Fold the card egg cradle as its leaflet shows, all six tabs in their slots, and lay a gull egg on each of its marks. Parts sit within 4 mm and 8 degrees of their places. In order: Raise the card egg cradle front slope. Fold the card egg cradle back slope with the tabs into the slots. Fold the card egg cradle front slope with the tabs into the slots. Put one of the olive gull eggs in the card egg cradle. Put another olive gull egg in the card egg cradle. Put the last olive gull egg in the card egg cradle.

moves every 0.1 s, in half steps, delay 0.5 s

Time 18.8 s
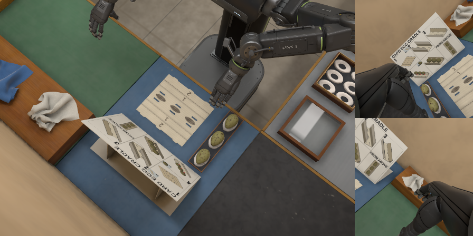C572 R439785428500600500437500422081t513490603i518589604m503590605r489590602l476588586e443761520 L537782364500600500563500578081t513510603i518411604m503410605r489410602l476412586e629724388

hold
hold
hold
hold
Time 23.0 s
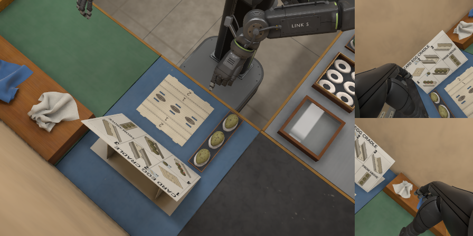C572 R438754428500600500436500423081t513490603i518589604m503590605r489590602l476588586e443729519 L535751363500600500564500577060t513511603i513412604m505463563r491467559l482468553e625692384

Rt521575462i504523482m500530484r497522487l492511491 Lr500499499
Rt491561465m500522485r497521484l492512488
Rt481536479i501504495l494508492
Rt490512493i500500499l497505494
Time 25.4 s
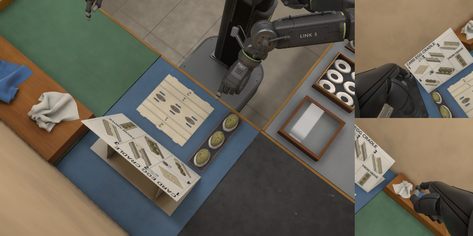C572 R437754428500600500436500423000t528566579i524592602m505534554r492532549l482531546e443729519 L541756356493600502558502581060t513511603i513412604m505464563r491466556l482467550e631698382

L532642500491502514500e543708528
L520642509482510505500e526716543
L507640520476514501500e507722562
L492636534472516497500e486718577
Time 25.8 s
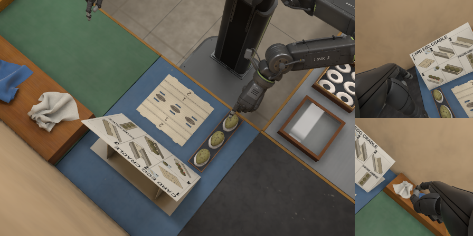C572 R438753428500600500436500423000t528566579i524592602m505534554r492532549l482531546e443729519 L551771348479598506547505588060t513511603i513412604m505464563r491466556l482467550e644718379

L476626547472514495500e466710590
L459610560472512495500e445698602
L447594568474510493500e429680609
L439576571476510493500e417658612
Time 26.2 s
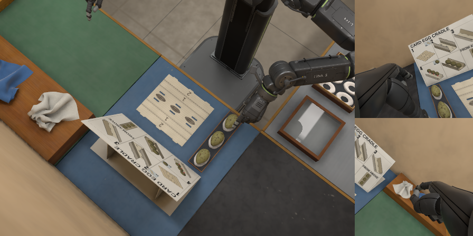C572 R438754428500600500436500423000t528566579i524592602m505534554r492532549l482531546e443729519 L555795347472596501548513587060t513511603i513412604m505464563r491466556l482467550e653757385

L435556571478508493500e411636612
L435540569480506495500e409612606
L437524565482504495500e411590598
L443514557484504497500e418568588
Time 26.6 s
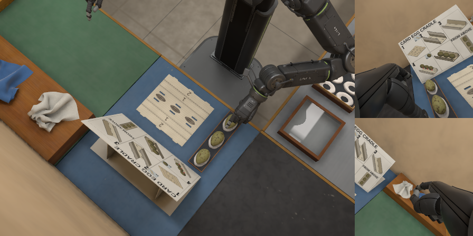C572 R438753428500600500436500423000t528566579i524592602m505534554r492532549l482531546e443729519 L552812353474596491554523581060t513511603i513412604m505464563r491466556l482467550e650781395

L452504548488502497500e428552575
L462500538490502498500e441536559
L475498527e456524542
L485498515e473514525
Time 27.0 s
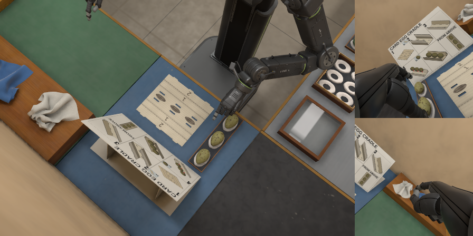C572 R438754428500600500436500423000t528566579i524592602m505534554r492532549l482531546e443729519 L542821363476595481558530576060t513511603i513412604m505464563r491466556l482467550e637803411

Le485506511
hold
hold
hold
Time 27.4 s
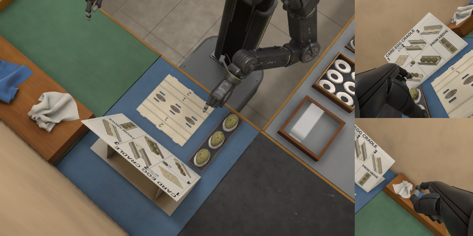C572 R437754428500600500436500423000t528566579i524592602m505534554r492532549l482531546e443729519 L534822370478594474560534573060t513511603i513412604m505464563r491466556l482467550e624814425

hold
hold
L504498502
hold
hold
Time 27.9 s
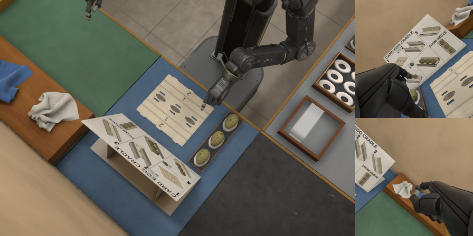C572 R437754428500600500436500423000t528566579i524592602m505534554r492532549l482531546e443729519 L533822371478594474560534572060t513511603i513412604m505464563r491466556l482467550e622814427

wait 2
R504500500
R512504499498500494500
R524512495497502482500
R542520492496502466500
R563528487492506450500
R585532482491508430500
R605532481490514411500
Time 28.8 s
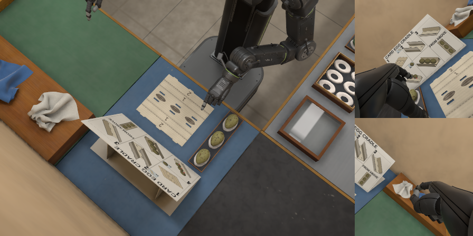C572 R438754428501600500436500423000t528566579i524592602m505534554r492532549l482531546e443729519 L533822371478594474560534572060t513511603i513412604m505464563r491466556l482467550e622814427

R621522480493520394500
R633508478496528376500
R635486478503534360500
R629460474511542344500
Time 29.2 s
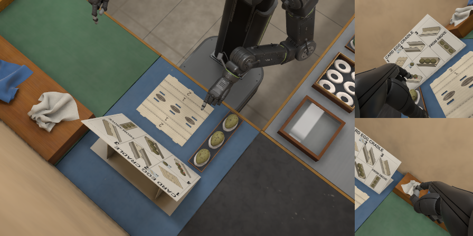C572 R446758426522597497436512425000t528566579i524592602m505534554r492532549l482531546e442731519 L533822371478594474560534572060t513511603i513412604m505464563r491466556l482467550e622814427

R612434465520550331500
R582412450529558319500
R540400426537566308500e497544488
R489408401549576300500e497540480
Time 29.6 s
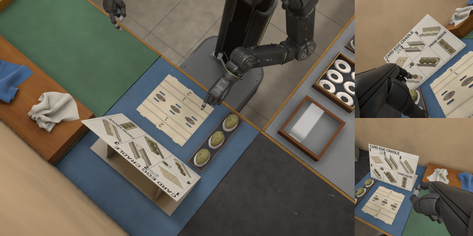C572 R467759423572569488444547431000t528566579i524592602m505534554r492532549l482531546e442736518 L533822371478594474560534572060t513511603i513412604m505464563r491466556l482467550e622814427

R435436383562584293500e497532472 Le500500498
R392486375578590291500e497534470
R363550379592592292500e498534468
R357616397602590295500e498530468
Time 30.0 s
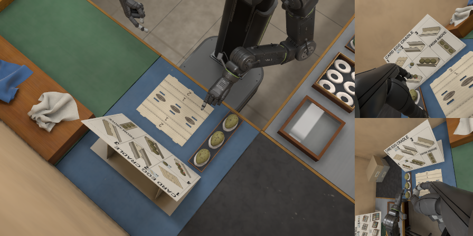C572 R482746415594491467491586450000t528566579i524592602m505534554r492532549l482531546e441742517 L533822371478594474560534572060t513511603i513412604m505464563r491466556l482467550e622814427

R369678426609588301500
R402724461615584311500
R440750497616580323500
R483754531616574337500e503532472
